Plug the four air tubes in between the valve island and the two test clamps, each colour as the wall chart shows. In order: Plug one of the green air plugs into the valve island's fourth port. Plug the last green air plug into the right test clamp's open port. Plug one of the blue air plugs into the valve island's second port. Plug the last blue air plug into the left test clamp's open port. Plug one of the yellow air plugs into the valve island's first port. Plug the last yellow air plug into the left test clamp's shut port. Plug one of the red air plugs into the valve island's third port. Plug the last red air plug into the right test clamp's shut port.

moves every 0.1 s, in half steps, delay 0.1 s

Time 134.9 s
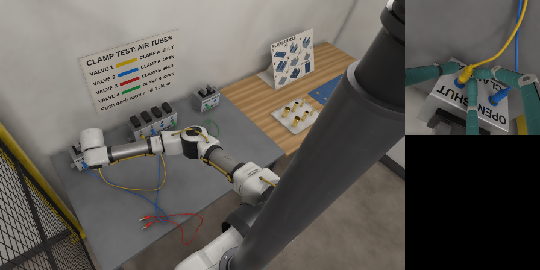C551 R401760411478593530422501438017t500471699i507504700m493504700e509688390

R509494489489464491500t500505500e507482512
R509496487489462488500t500507499e500480507
R509496487490464489500e497480505
R509498487492470490500t500501500i496499499m504499499
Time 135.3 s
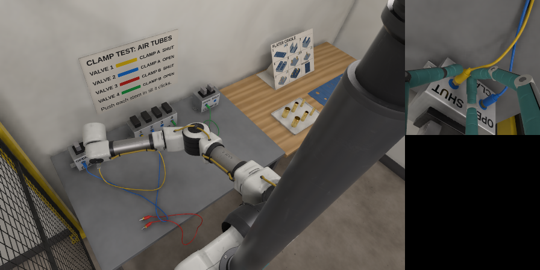C551 R403760409478595520436501423008t500479700i504502701m495502701e510685392

R508498491493478493500t500502500i495497498m506498498
R508500495496488495500t500508498i489494495m513494495
R506500499t500514496i484491492m520491491
R503500499t500515495i481489490m523490489
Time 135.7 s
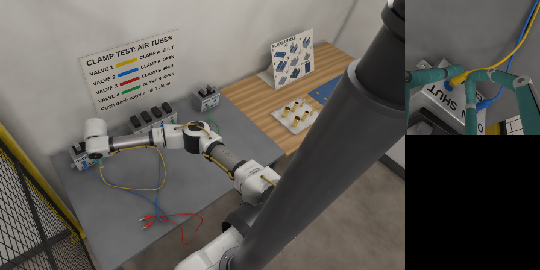C551 R404760409479597514446500416006t500480699i502501700m494500701e510684392

R499500502
R494498506m522491490
R493498507
R492496509
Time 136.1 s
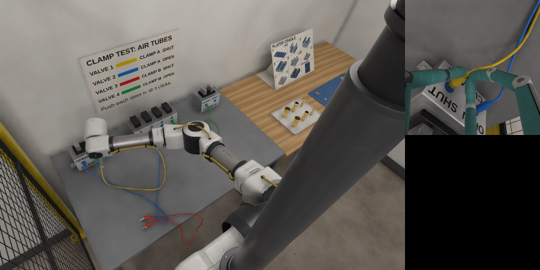C551 R404761409480597513446500416003t500484698i501500699m494500700e510684392

R489494510
R488494511i482490491
R488494511t500509498i483491492m520491491
R488494511t500503500i490495496m513495495
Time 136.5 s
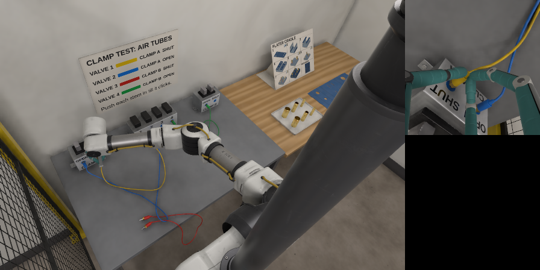C551 R403760410480597513446500416002t500485697i502501700m494500700e509683391

R489494510t500502500
R490492508
hold
R490492508t500504499m514495494
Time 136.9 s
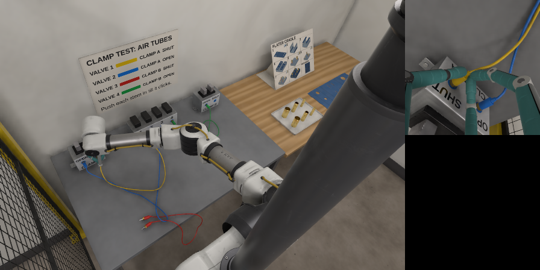C551 R403760410480597513446500416003t500484698i502501700m494501701e507683390

Rt500505499i488493494m515494494
R493492507t500506498i486492493m517493493
R498494499t500506498i485491492m518492492
R504494493t500508498i484490492m519491492
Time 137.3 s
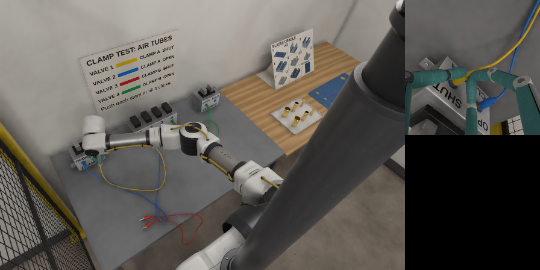C551 R403760410481597513446500416003t500485698i502502700m495501701e507683390

R505494492t500509498i482489491m521490491
Rt500510497i481489490m522490490
hold
Rm523491490
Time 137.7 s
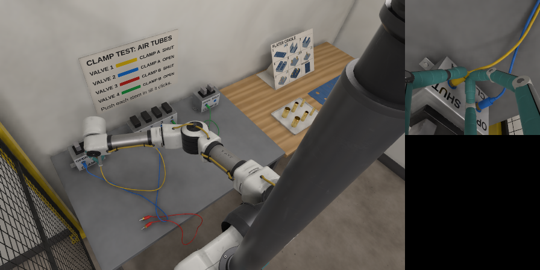C551 R403760410480597513446500416002t500484698i501501700m494499701e509683391

hold
Rt500495499i503502499m498505499
Rt500497499
Rt500496499i504502499
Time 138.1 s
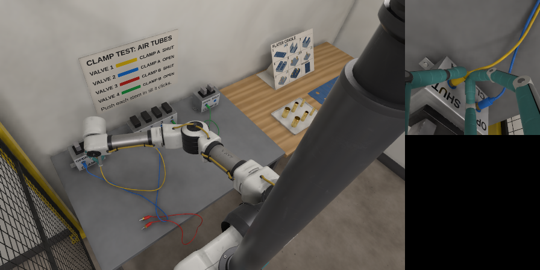C551 R403760410480597513446500416006t500483697i502502699m492501700e509683392

Rt500493501i504502501
Rt500491502
Rt500493502i503501501
hold
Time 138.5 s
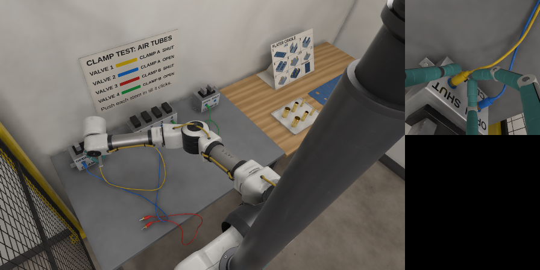C551 R403759410480597513446500416015t500473698i505504699m492504700e509683392

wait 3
R502492494
R504484491
R509464482
R516450475500498500500
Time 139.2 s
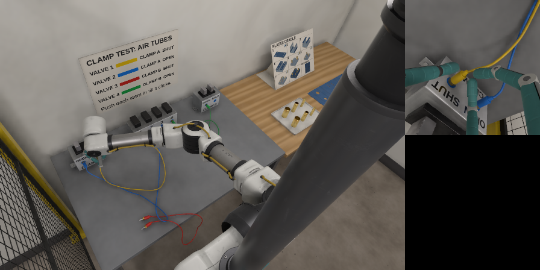C551 R404758409480597513446500416017t500472699i507504700m492504700e509683392

R524450459500490500500
R532460440500480500500
R540476416502468501500e547496530
R548486396502456501500
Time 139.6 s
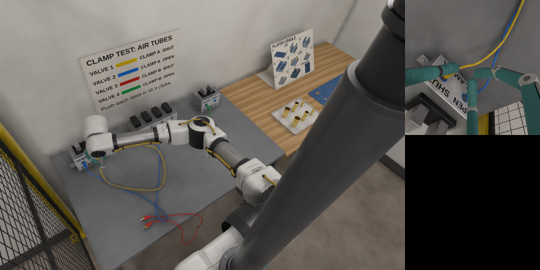C551 R408751402478597512452500412017t500472699i507504700m492504700e514681396

R554496380500448500500
R558500373500444500500
R558502373499442502500
R558500373499442502500
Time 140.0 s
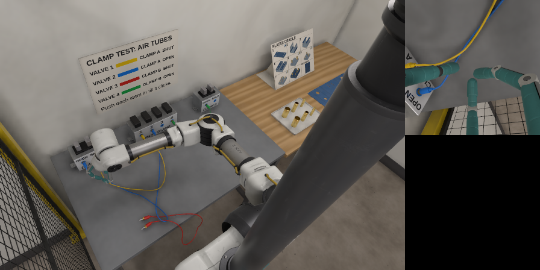C551 R417750382474596506481501402017t500472699i507504700m492504700e523682401

R556500372497442501500
R555502371498442499500
R553502370497442501500e509502504
R555500371499442502500
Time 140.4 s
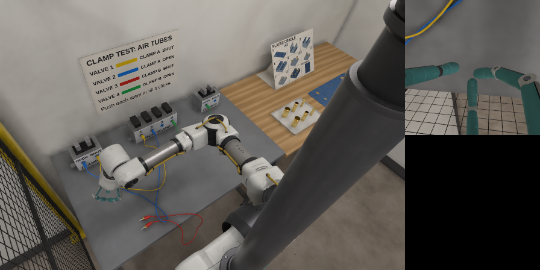C551 R427750359473596497516501401017t500472699i507504700m492504700e528684402

R554498373499442502500
R554500376497442501500
R551500381497446501500
R546500392497452501500
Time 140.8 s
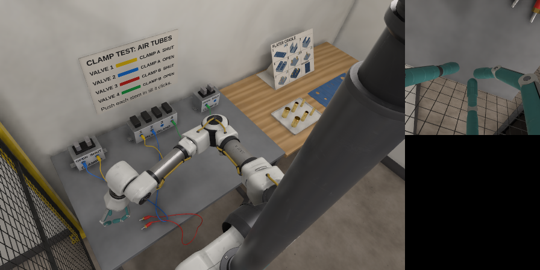C551 R436751337475596487548501412017t500472699i507504700m492504700e527684402

R535500420498464499500
R521498449498476499500
R509498475
R503498488
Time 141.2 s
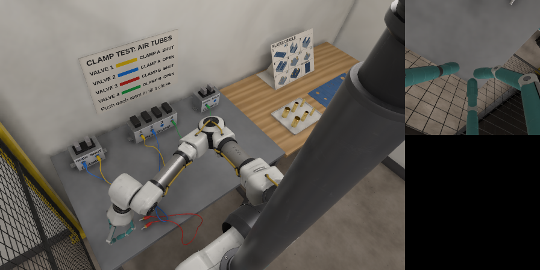C551 R442751324478596481565500424017t500472699i507504700m492504700e524685400

hold
hold
hold
B500499500
B500491500
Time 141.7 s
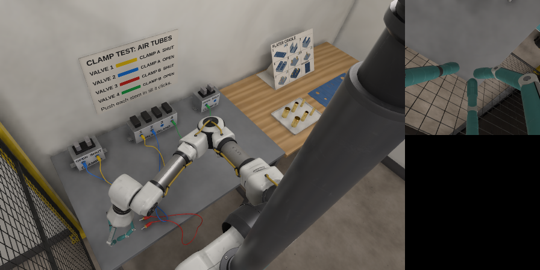C551 R443751324478596481566500425017t500472699i507504700m492504700e524685400

B500476500
B501460500
B501449500
B501445500
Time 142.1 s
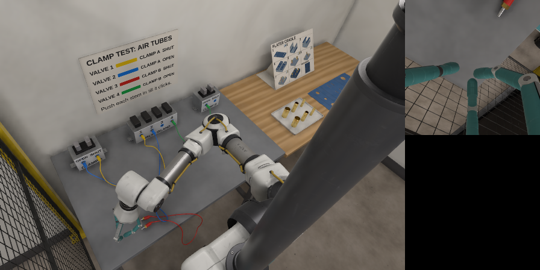C551 R450751329479596481566500425018t500472699i507504700m492504700e532685406

B501448500
B501457500
B500471500
B500488500
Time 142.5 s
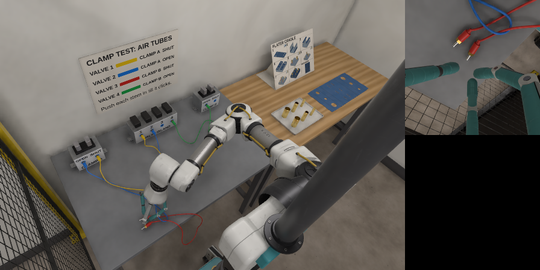C551 R470750345477595480566500425018t500472699i507504700m492504700e549685419

hold
hold
hold
hold
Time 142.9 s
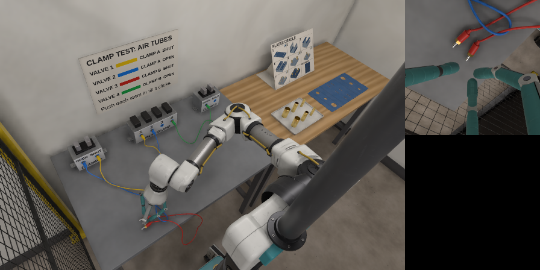C551 R468751343479596481566500425018t500472699i507504700m492504700e548685419

hold
hold
hold
hold
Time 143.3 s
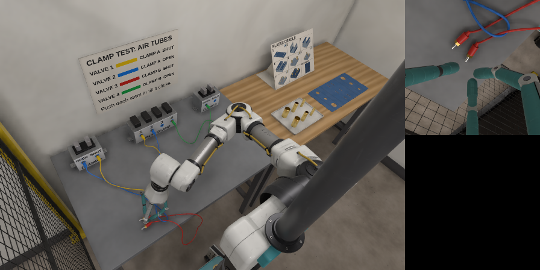C551 R470751344478596481566500425018t500472699i507504700m492504700e551685421

hold
hold
hold
hold
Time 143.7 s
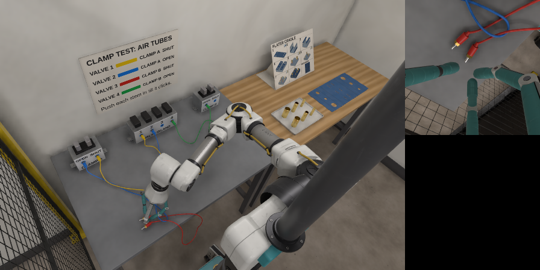C551 R470751344478596480566500425018t500472699i507504700m492504700e551685421

R500504496
R500510496
R502530494
R502550494
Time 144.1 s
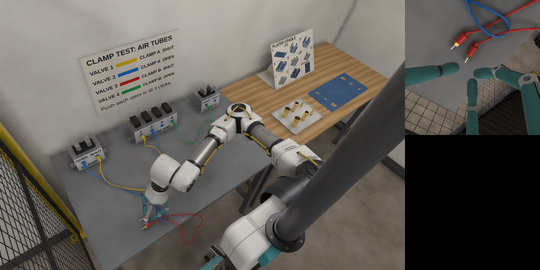C551 R470752344478596480566500425018t500472699i507504700m492504700e551686421

R502568494
R500576496
R500576496
R501570498
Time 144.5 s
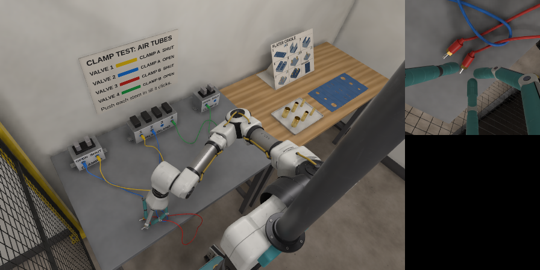C551 R470763344478596480566499425018t500472699i507504700m492504700e552691419

R501550498
R501530498
R499512497
Rt500499501i502501501
